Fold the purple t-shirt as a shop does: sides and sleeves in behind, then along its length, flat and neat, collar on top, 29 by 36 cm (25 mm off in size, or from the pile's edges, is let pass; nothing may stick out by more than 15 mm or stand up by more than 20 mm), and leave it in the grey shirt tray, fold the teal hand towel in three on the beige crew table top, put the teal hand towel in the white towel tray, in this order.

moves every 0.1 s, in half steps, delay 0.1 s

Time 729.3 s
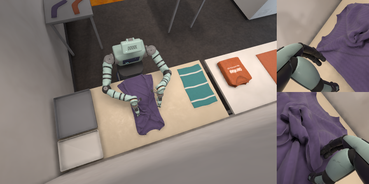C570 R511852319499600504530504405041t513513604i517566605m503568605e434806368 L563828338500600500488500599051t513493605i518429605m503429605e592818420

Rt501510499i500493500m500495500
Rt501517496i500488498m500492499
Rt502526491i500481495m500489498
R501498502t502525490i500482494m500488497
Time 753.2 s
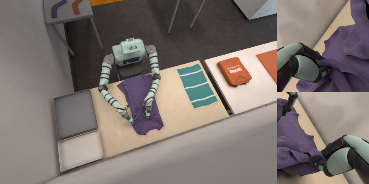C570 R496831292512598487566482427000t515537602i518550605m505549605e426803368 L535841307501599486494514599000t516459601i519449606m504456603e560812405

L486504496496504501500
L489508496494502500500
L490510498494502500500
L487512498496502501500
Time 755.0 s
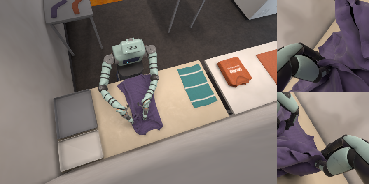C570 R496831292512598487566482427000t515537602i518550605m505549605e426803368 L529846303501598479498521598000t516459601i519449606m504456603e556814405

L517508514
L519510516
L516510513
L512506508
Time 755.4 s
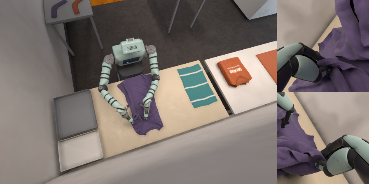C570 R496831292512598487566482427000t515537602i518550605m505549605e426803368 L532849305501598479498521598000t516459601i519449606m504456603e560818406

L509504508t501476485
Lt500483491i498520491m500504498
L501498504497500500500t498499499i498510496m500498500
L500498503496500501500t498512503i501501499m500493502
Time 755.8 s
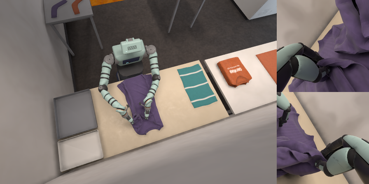C570 R496831292512598487566482427000t515537602i518550605m505549605e426803368 L534850306501598478498522598000t515459601i515449606m504456603e561819407

L500498500496500501500t498513503i503502499m500494502
L502498499t497518503i502496500m500490502
L502498499496500498500t498509501i501497500m500496500
L500496497494500500500t499508500i500493500m500494500
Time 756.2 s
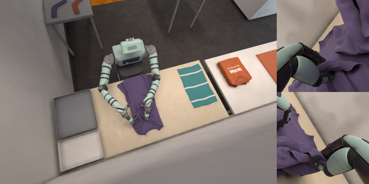C570 R496831292512598487566482427000t515537602i518550605m505549605e426803368 L534850304501597475498525597017t512476605i518447605m504446605e561820407

L500496497496500501500t500501500i500498500m500499500
L502498496496500501500t500505500i500493500m500494500
L502498496t500502500i500497500m500497500
L502496496497500500500t500506500i500493500m500493500
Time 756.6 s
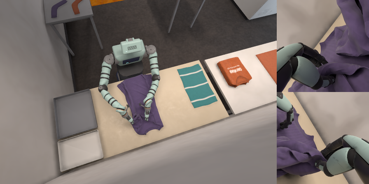C570 R496831292512598487566482427000t515537602i518550605m505549605e426803368 L534851303501596473498527596025t512480604i518441605m504442605e560819407

L502496496494500500500
L502496493494500500500
L504496489494500500500
L504496483494500500500
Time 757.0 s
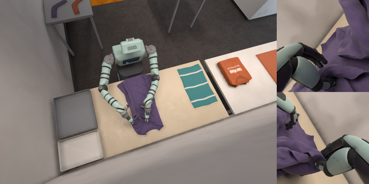C570 R496831292512598487566482427000t515537602i518550605m505549605e426803368 L534851300501595469498531595034t512484604i518437605m504437605e558818406

L504496480494500500500
L504494480493500501500
L504496483493500501500
L505496490494500500500
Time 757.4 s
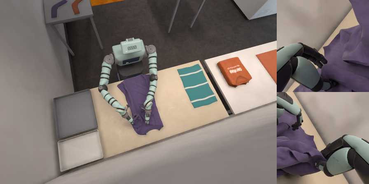C570 R496831292512598487566482427000t515537602i518550605m505549605e426803368 L535851294501594465498535594035t512484604i518437605m504437605e550812404

L504492499494500500500
L504484505494500500500
L503476510494500500500
L503464513494500500500
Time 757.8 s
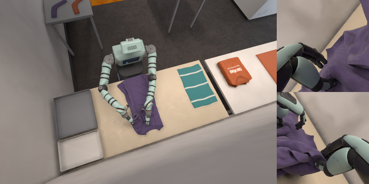C570 R496831292512598487566482427000t515537602i518550605m505549605e426803368 L535848292501592462498538592035t512484604i518437605m504437605e551812404

L505454515494500500500
L505456515496500501500
L505462515496500501500t500501500
L505470515503500500500e514488498
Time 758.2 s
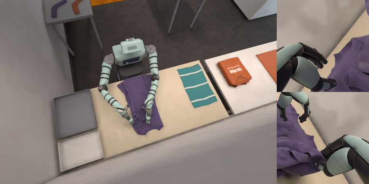C570 R496831292512598487566482427000t515537602i518550605m505549605e426803368 L536839294501591458498542591035t512484604i518437605m504437605e558814405

L507476515510502499500i500499500m500499500e507478496
L510478521513502500500e506484498
L514476525514502501500t501501500i500499500m500499500
L516480531514502501500m500499500
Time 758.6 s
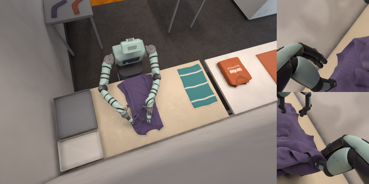C570 R496831292512598487566482427000t515537602i518550605m505549605e426803368 L538835298501594467499533594036t512485604i518436605m504436605e562811405

L519482534513500500500t500502500i500499500m500499500
L521482537513500500500
L522482541513502500500i500498500m500499500
L525484544514502501500t500501500
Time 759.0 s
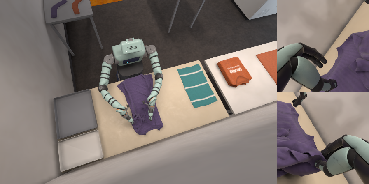C570 R496831292512598487566482427000t515537602i518550605m505549605e426803368 L543832306501597476500524597039t513487604i518435605m504435606e569812407

L528486548514500501500t500501500m500499500
L530488553513500500500
L531488555513502500500t500501500m500499500
L534490558514502501500
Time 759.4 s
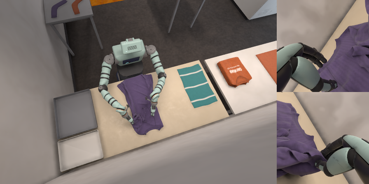C570 R496831292512598487566482427000t515537602i518550605m505549605e426803368 L550829318500599486501514599041t512488604i518434605m504434606e578814411

L535490562516500500500t500501500i500499500m500499500
L536492564516500500500t500501500m500499500
L535496562514502501500e543498526
L523496539e527496516
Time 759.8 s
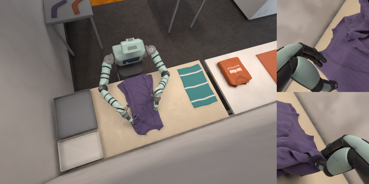C570 R496831292512598487566482427000t515537602i518550605m505549605e426803368 L556829331500600495502505600043t512488604i518433605m504433606e589815417

L507496515
L500498503503500500500
hold
L500496503
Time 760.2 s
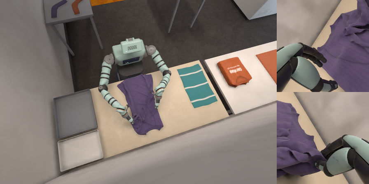C570 R496831292512598487566483427000t515537602i518550605m505549605e426803368 L557829332500600497502503600043t512489604i518433605m504433606e590815418

hold
hold
L494508481500494500500t500503500i500497500m500497500
L490518458500490500500
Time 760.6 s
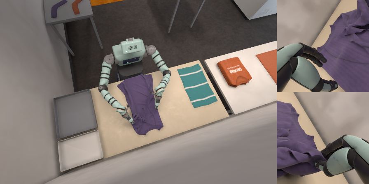C570 R496831292512598487566482427000t515537602i518550605m505549605e426803368 L557830329500600497499503600046t512490605i518432605m504431606e588815417

L488522452500488500500t500506500i500494500m500494500
L488522455500488500500t500502500i499498500m500498500
L490522461499488498500t500506500i499494500m500494500
L490520464499488498500t500502500i500498500m500498500
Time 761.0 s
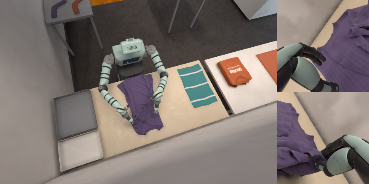C570 R496831292512598487566482427000t515537602i518550605m505549605e426803368 L555835320500600498491502600054t512494605i518427605m504427606e579813411

L491520468499488498500t500507500i500493500m500493500
L491520471499490498500t500503500i500498500m500498500
L494518474498490501500t500507500i500493500m500493500
L496520480500488500500t501503500i500498500m500497500
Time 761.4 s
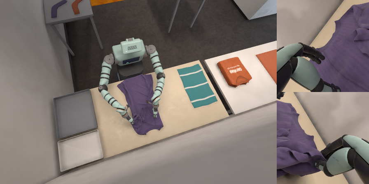C570 R496831292512598487566482427000t515537602i518550605m505549605e426803368 L553841312500600499482501598068t512501605i518420605m503420606e570810407

L495520488499488498500t501507500i500493500m500493500
L496518493499488498500
L497518497500492500500
L498520501500496500500t500501500
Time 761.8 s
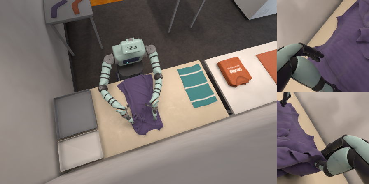C570 R496831292512598487566482427000t515537602i518550605m505549605e426803368 L552845309501600499475501597079t513506605i518415605m503415606e564809405

L500524503500496500500
L497524503500496500500
L498520504
L501516504500496500500
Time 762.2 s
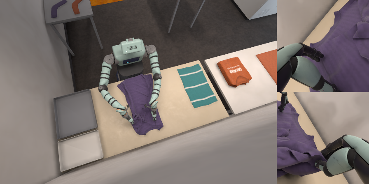C570 R496831292512598487566482427000t515537602i518550605m505549605e426803368 L552851309501600499473501596079t513506605i518415605m503415606e562811405

L500512503501496502500
L500506503
L502500506500498500500
L507498508
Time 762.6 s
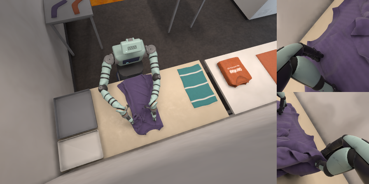C570 R496831292512598487566482427000t515537602i518550605m505549605e426803368 L552854308500600500471500596079t513506605i518415605m503415606e560811404

L509496508
L512496508
L515496511
L515496511
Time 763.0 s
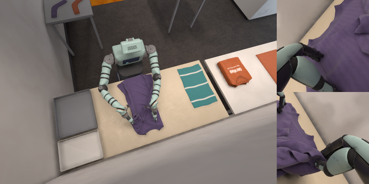C570 R496831292512598487566482427000t515537602i518550605m505549605e426803368 L555854309500600500471500596079t513506605i518415605m503415606e563812405

L518498511
L518496511
L515496511
L515496511
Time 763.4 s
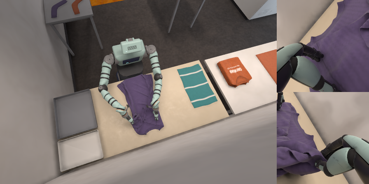C570 R496831292512598487566482427000t515537602i518550605m505549605e426803368 L558854310500600500471500596079t513506605i518415605m504415606e566813406

L513496510
L509496508
L505488509
L504478507
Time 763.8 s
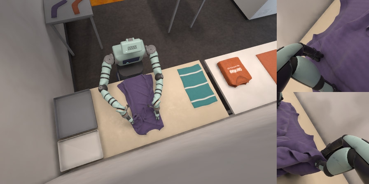C570 R496831292512598487566482427000t515537602i518550605m505549605e426803368 L560853311500600500471500596079t513506605i518415605m504415606e568814407

L504466507
L501458507
L501458507
L502460509t500499500i500502500m500501500
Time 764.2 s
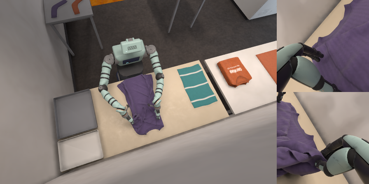C570 R496831292512598487566482427000t515537602i518550605m505549605e426803368 L561844312500600500470500596079t513506605i518415605m504415606e570811407

L506464513500504500500t500494501i500504501
L507468518500508500500t500498500i500501500
L510472523500510500500t500495501i500503501m500501500
L515474530500510500500t500486501i500509501m500505500e532500512
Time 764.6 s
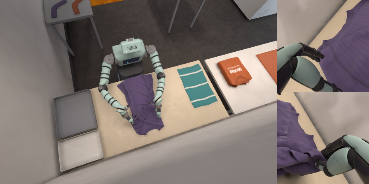C570 R496831292512598487566482427000t515537602i518550605m505549605e426803368 L562839315500600500475500597073t513503605i518417606m504416606e574811408

L519474534500510500500t500499499i500502499m500504499e538502517
L521474540501510502500t500496500i500502500m500502500
L523478546501510502500t499506499i500496499m500501500
L527476550501510502500t499500500i500501500m500502500
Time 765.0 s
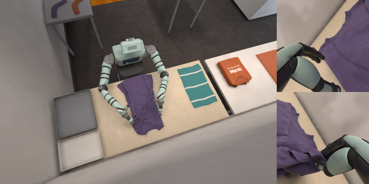C570 R496831292512598487566482427000t515537602i518550605m505549605e426803368 L567834323500600500483501599064t513497605i518421606m504419605e584813414

L531478555501510502500t500488500i500509500m500506500
L534480561500510500500t500499499i500502499m500504500
L535482565502508499500t500502500i500498500m500501500
L537482568503508500500t500494500i500505500m500505500
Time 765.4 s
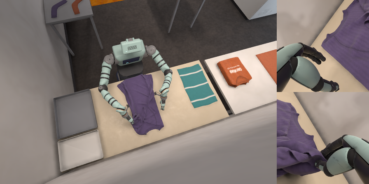C570 R496831292512598487566482427000t515537602i518550605m505549605e426803368 L574830336501600499490501599058t512495605i518424606m504424605e596815423

L540484571503510503500t500498500i500502500m500501500
L537486568501510502500t501487499i500509500m500504500
L524492543t502476495i500516498m500508499
L509496516t500506499i500497499m500499500
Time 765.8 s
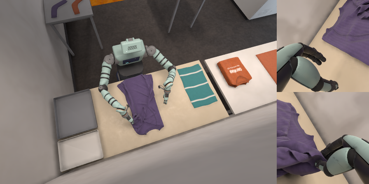C570 R496831293512598487566482427000t515537602i518550605m505549605e426803368 L581827349500600499496501600031t514477604i518437605m504431605e606816434

Lm500497500
Li500489500
hold
Lt500503500
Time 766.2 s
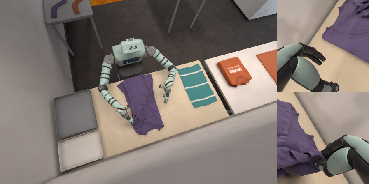C570 R496831292512598487566483427000t515537602i518550605m505549605e426803368 L581828349500600500496500600056t513495604i518426605m504426605e606816434

R501492504500502500500
R511480504499506498500
R520470504499510498500
R522468507499512498500
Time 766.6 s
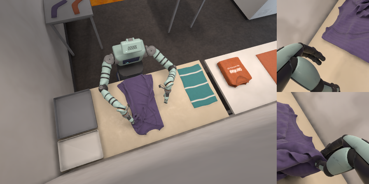C570 R499828292512598486563482424000t515537602i518550605m505549605e428801368 L581828349500600500496500600057t513496604i518426605m504426605e606816434

R525470508499512498500
R525476508497512500500e526480496
R526478506497512500500
R526482506499512498500
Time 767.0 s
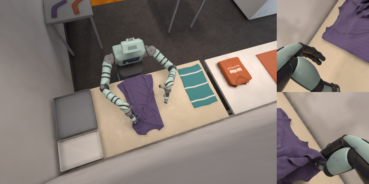C570 R505823293511598484555480419000t515537602i518550605m505549605e432797368 L581827349500600500496500600057t513496604i518426605m504426605e606816434

R528488508499512498500
R528490508499512498500
R529492507497510500500
R531498508497510500500
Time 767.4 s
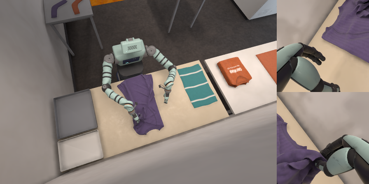C570 R511821294510598482548479415000t515537602i518550605m505549605e437796367 L581828349500600500496500600057t513496604i518426605m504426605e606816434

R533502511499510498500
R535506510499512498500
R536510508497512500500
R538514510497510500500
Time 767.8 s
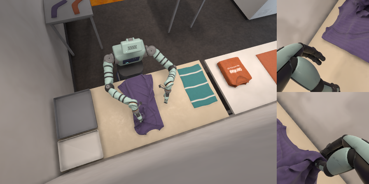C570 R521824296509598480539478411000t515537602i518550605m505549605e445796368 L581828349500600500496500600057t513496604i518426605m504426605e606816434

R539518512497510500500
R539518512497510500500
R538520510499510498500m499489494
R535522510497512497500
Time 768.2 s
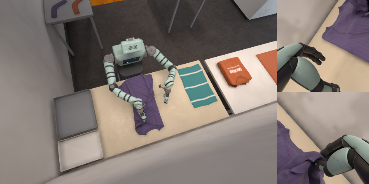C570 R528828297508597478533477409000t514537602i518550605m504549605e455798370 L581828349500600500496500600057t513496604i518426605m504426605e606816434

R533520511496510498500
R530520511497508500500i499476488
R528522511500506500500
R525524510500506500500
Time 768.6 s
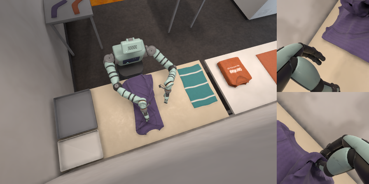C570 R537835299507597477526476407000t514538602i517550605m502548604e464800373 L581828349500600500496500600057t513496604i518426605m504426605e606816434

R525524510500506500500m502490495
R525526510500506500500
R522528510499506498500
R522532510499506498500
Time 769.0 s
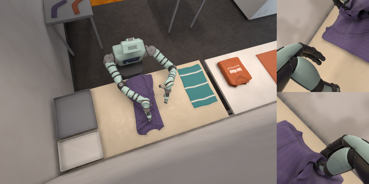C570 R543842300506597477522476405000t514538602i517550605m504549604e474802378 L581828349500600500496500600057t513496604i518426605m504426605e606816434

R516528510498504501500
R505512509498502501500
hold
hold
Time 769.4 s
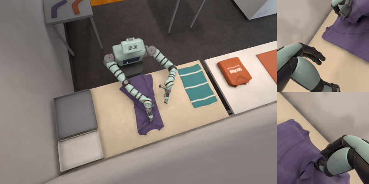C570 R545845301505597476521476405000t514538602i517550605m504549604e482802384 L582828349500600500496500600057t513496604i518426605m504426605e606816434

hold
hold
R480474504502498499500
R463452503502496499500
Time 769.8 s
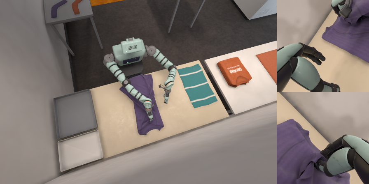C570 R544843301505597476521476405000t514538602i517550605m504549604e478802381 L582828349500600500496500600057t513496604i518426605m504426605e606816434

R454448502503496500500
R456452501503496500500e447482472
R457454500501496502500
R457456500501496502500
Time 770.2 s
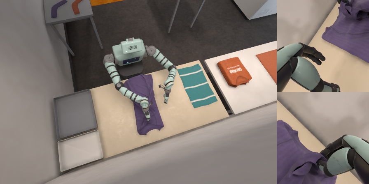C570 R535833300505597477524477406000t514538602i517550605m504549604e464799373 L581828349500600500496500600057t513496604i518426605m504426605e606816434

R458460497503494500500
R458468497503494500500
R456474498503496500500
R455476496503496500500 L497496503500502500500t500499500i500501500m500501500
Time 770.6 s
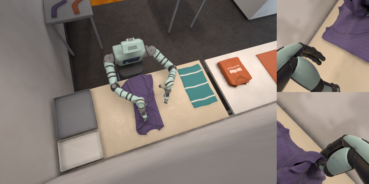C570 R525826299506598479528478406000t514538602i517550605m504549604e453797369 L581828349500600500496500600057t513496604i518426605m504426605e606816434

R456480495503494500500 L496496501500508500500
R456486495500492500500 L493496498497514500500m499500500
R454488495500490500500 L487498498496516501500t500494500i500504500m500502500
R454488495500490500500 L483498496496516501500t500497500i500502500
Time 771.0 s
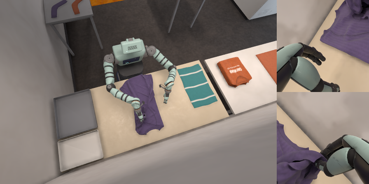C570 R517823297507598480533479408000t514538602i517550605m504549604e443797368 L580828348500600498505502600054t513494604i518428605m503427605e605817434

R455488494502492499500 L479498494496516501500t500493500i500505500m500503500
R454488492502492499500 L472500492497516503500t500499500i500501500m500502500
R452490493500492500500 L470500489498516501500
R452494493500490500500e464496501 L464500486496516501500t500501500i500501500m500502500
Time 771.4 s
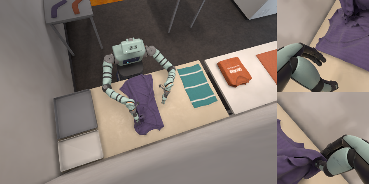C570 R506822295509598481540479411000t514538602i517550605m504548604e434797367 L574828345498600496519505598047t513490604i518431605m503430605e603818432

R452494493500490500500e467496502 L459500485496516501500i500501500
R454494495500492500500 L457500484496516501500t500499500i500502500m500502500
R456498495500494500500 L453502482496518501500t500495500i500503500
R458502494500494500500 L452502481496518501500t500498500i500502500m500502500
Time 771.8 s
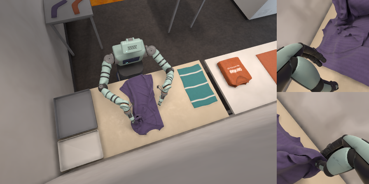C570 R497821293510598481545479413000t515538602i517550605m504548604e425797368 L565829341497600494530507595044t513489604i518433605m503432605e598820427

R455508494 L448502479496516501500t500495500i500504500m500502500
R456512495502496499500 L444502477496516501500t501489498i500508499m500505499
R456518495500496500500 L439502475496516501500t500498500i500501500m500501500
R456522495501496502500 L439504475496516501500t500493500i500504500m500504500
